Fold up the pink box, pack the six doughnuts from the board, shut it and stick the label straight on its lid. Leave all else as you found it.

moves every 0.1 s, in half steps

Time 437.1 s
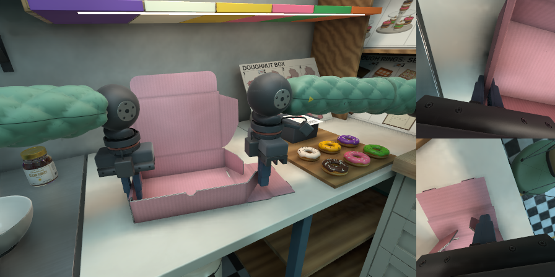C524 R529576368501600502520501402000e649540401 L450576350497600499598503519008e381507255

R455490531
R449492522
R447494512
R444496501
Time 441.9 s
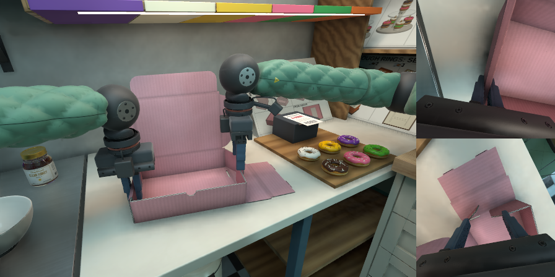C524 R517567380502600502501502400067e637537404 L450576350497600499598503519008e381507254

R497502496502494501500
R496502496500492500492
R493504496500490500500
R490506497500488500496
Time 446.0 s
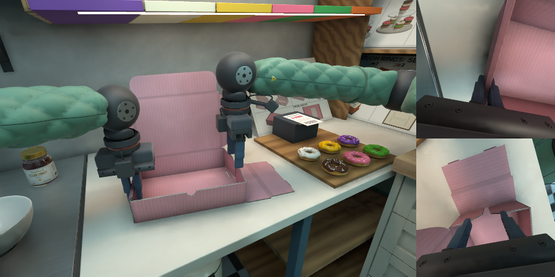C524 R514566381501600503516503401061e635535405 L450576350497600499598503519008e381508254

R497504496496488500500
R497506496
R499506497500496500496
R499506497
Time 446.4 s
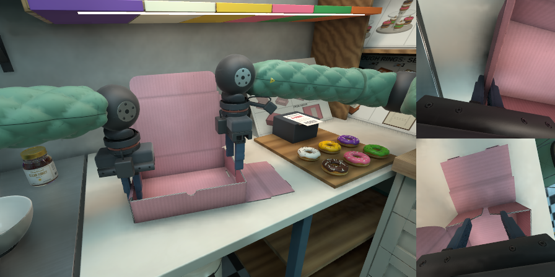C524 R514567380501600501522501402061e635536404 L450576350497600499598503519008e381508254

R500506496500500500493
R500508496
R502510496500500500496
R503512495
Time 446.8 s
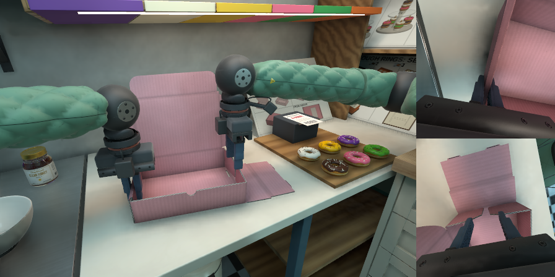C524 R514568380501600502522502403053e635536404 L450576350497600499598503519008e381508255

R504514496
R503516495
R502518496
R502518496
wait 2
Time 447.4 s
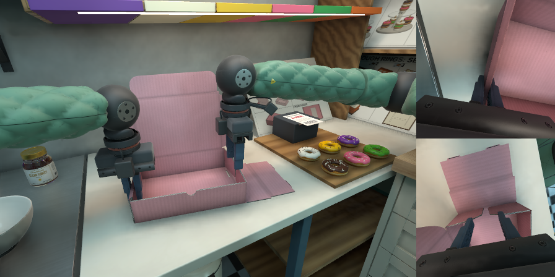C524 R514568380500600502522502403051e635537404 L450576350497600499598503519008e381508255

L501506498500502500515
L501504498500502500507
L501502498
R502518496 L502494501
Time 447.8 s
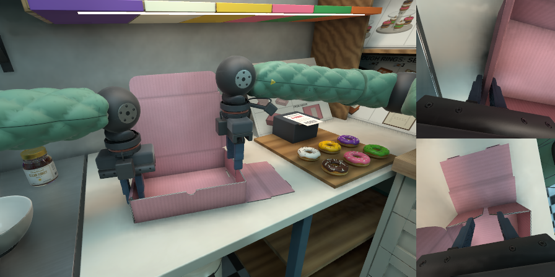C524 R514568380500600502522502403048e635537404 L450577350497600499598503518016e381508255

L500492500503500499500
R503520495 L501492498504500500500
hold
hold
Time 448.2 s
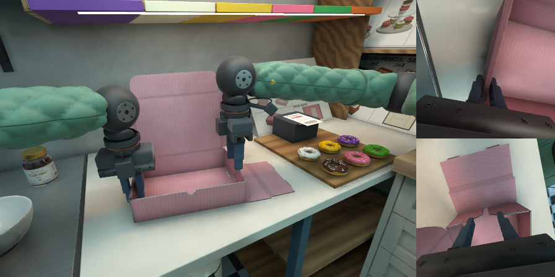C524 R514568380500600502522502402048e635537404 L450576350497600501598502519016e381508254

hold
L499496502505500503500e501498503
L499496506512500504500
L497496510518500504500
L496496513524500505500
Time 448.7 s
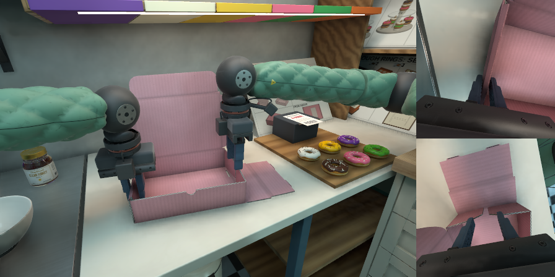C524 R514568380500600502522502402048e635537404 L450576351496600508598503519016e380508252

L495496515529500505500
L495496515529500505500
L496498516529500505500
L496498516528500507500e494510486
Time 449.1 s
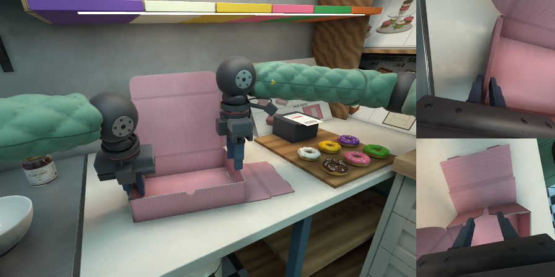C524 R514568380500600502522502402048e635537404 L450577353493596525598503519016e378510248

L496496516528500507500
L496496516529500505500
L496498516529500505500
L497496514528500507500
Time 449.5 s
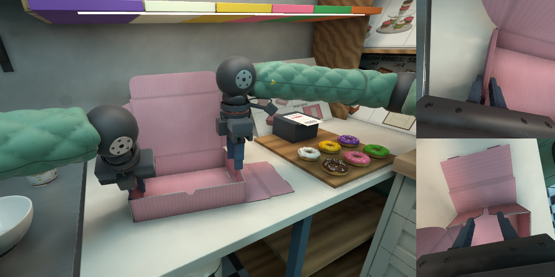C524 R514568380501600502522502402048e635537404 L449578357488588546598503520016e377513244

L496496513526500506500
L496498512524500505497
L497498510518500504503e497514496
L499498506514500503500
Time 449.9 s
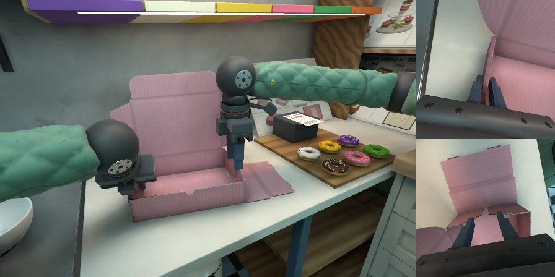C524 R514568380501600502522502402048e635537404 L449579359486580559598503520015e376516241

hold
L500500500502500501496
hold
hold
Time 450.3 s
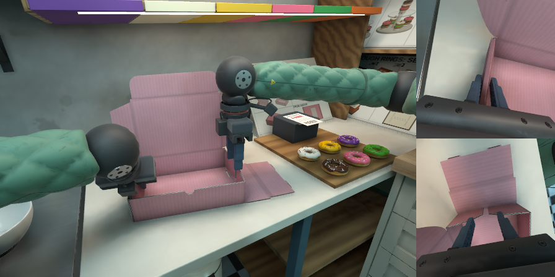C524 R514568380501600502522502402047e635536404 L449579359485577562598503520019e376517241

hold
hold
hold
L500498500502498501495
hold
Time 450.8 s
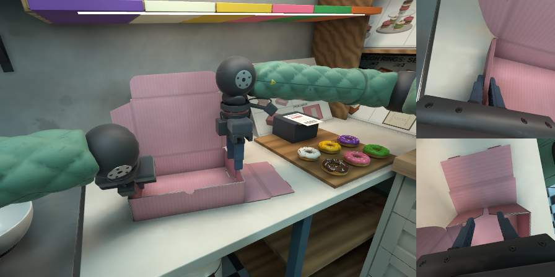C524 R514568380501600502522502402048e635536404 L448579359485577562598503521012e376517240

L500498500500500500497
hold
L500498500500500500497
L498500499
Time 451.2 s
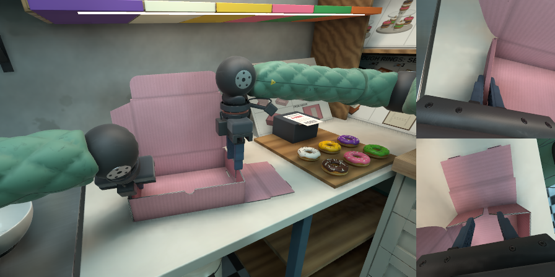C524 R514568380501600502522502402048e635536404 L448579359485577562598503520010e376517240

hold
hold
L501502498
hold
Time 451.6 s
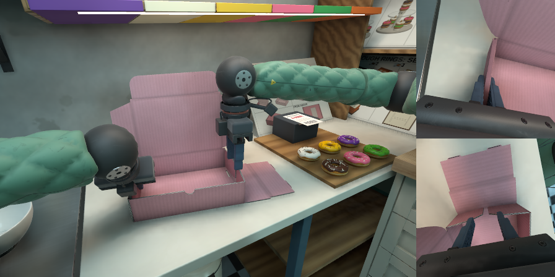C524 R514568380500600502522502402047e635536404 L448579359485577562598503520009e376517240

hold
hold
hold
hold
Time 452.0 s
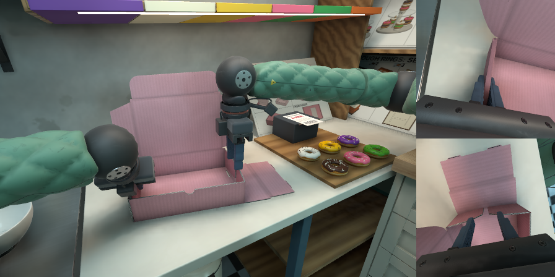C524 R514568380500600502522502402047e635536404 L448579359485577562598503520009e376517240

hold
L500504500
L500506500
L500508500
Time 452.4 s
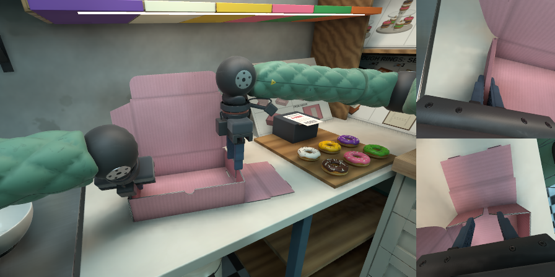C524 R514568380500600502522502402047e635536404 L448579359485577562598503520009e376517240

L500512500
L500514500
L500516500
L500516500
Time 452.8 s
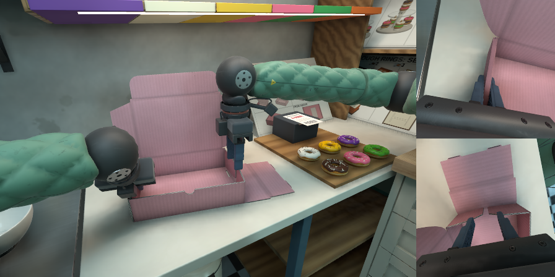C524 R514568380500600502522502402047e635536404 L448580359485576563598503520009e376518240

L501518498
L501518498
L501518498
L501518498
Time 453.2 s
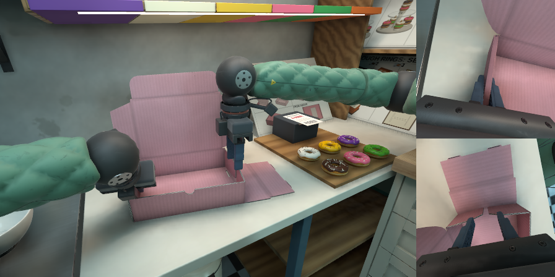C524 R514568380500600502522502402047e635536404 L448582359484576563598503520009e376519240

L501516498
L502518496
L501518498
L501518498
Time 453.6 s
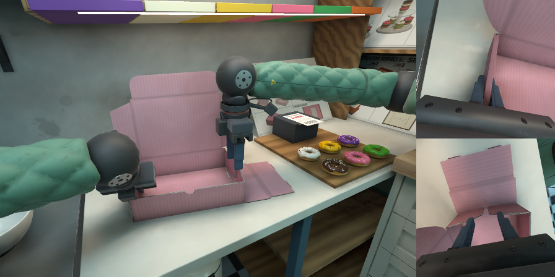C524 R514568380500600502522502402047e635536404 L448582359485577562598503520009e376519240

hold
L501516498
hold
hold
